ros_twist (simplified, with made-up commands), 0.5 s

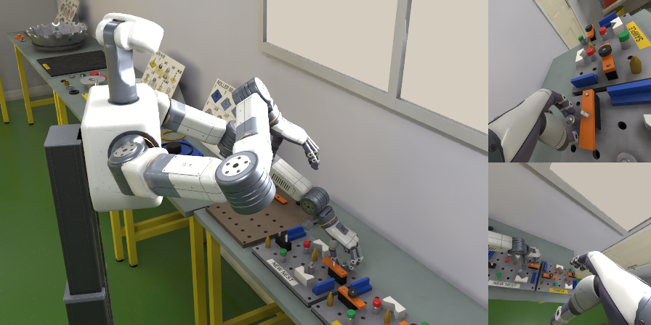R 460 -150 454, 0 0 -100, 100 0 0, 96, tips 15 -12 123, 21 106 124, 4 106 125, -13 107 122, -28 104 102. L 672 -31 24, 4 -3 -100, -78 62 -5, 30, tips 15 -24 124, 24 -70 125, 6 -70 125, -10 -40 65, -21 -39 60. Base. Camera 133 -1459 1126, 14 88 -44, 99 -16 -1

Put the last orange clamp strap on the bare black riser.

right_twist: {linear: {x: 0.000, y: 0.000, z: 0.000}, angular: {x: 0.00, y: 0.00, z: 0.00}}
right_gripper: {position: 0.096}
right_thumb: {thumb_x: 0.000, thumb_y: 0.000, thumb_z: 0.000}
right_index: {index_x: 0.000, index_y: 0.000, index_z: 0.000}
right_middle: {middle_x: 0.000, middle_y: 0.000, middle_z: 0.000}
right_ring: {ring_x: 0.000, ring_y: 0.000, ring_z: 0.000}
right_little: {little_x: 0.000, little_y: 0.000, little_z: 0.000}
left_twist: {linear: {x: -0.015, y: 0.062, z: 0.079}, angular: {x: -0.01, y: 0.01, z: 0.18}}
left_gripper: {position: 0.035}
left_thumb: {thumb_x: 0.000, thumb_y: 0.006, thumb_z: 0.000}
left_index: {index_x: 0.000, index_y: -0.002, index_z: 0.000}
left_middle: {middle_x: 0.000, middle_y: -0.004, middle_z: 0.000}
left_ring: {ring_x: 0.000, ring_y: 0.000, ring_z: 0.000}
left_little: {little_x: 0.000, little_y: 0.000, little_z: 0.000}
cmd_vel: {linear: {x: 0.000, y: 0.000}, angular: {z: 0.000}}
